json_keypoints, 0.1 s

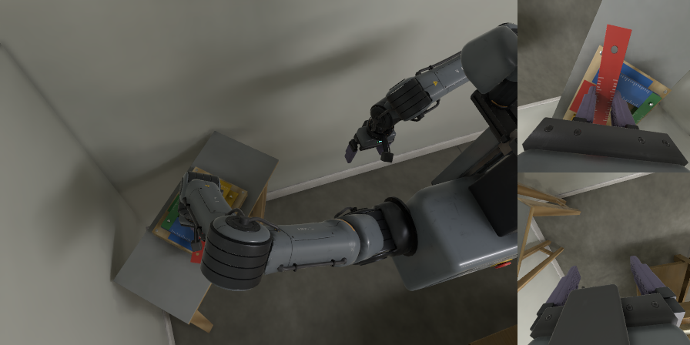R 314 64 195, 0 0 -100, 0 -100 0, 94. L 249 584 101, 0 0 -100, 41 91 0, 29. Base. Camera -110 548 1132, 43 -15 -89, -28 -96 3
{"right": {"points": [314.1, 63.7, 315.1, 314.1, 120.6, 195.1, 314.1, 6.6, 195.1]}, "left": {"points": [249.4, 583.5, 221.0, 259.3, 606.0, 101.0, 239.3, 561.3, 101.0]}, "base": [0.0, 0.0, 0.000]}

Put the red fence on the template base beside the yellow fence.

{"right": {"points": [314.4, 63.4, 315.1, 314.4, 120.4, 195.1, 314.4, 6.4, 195.1]}, "left": {"points": [262.5, 562.1, 221.0, 267.8, 570.7, 101.0, 257.0, 553.8, 101.0]}}
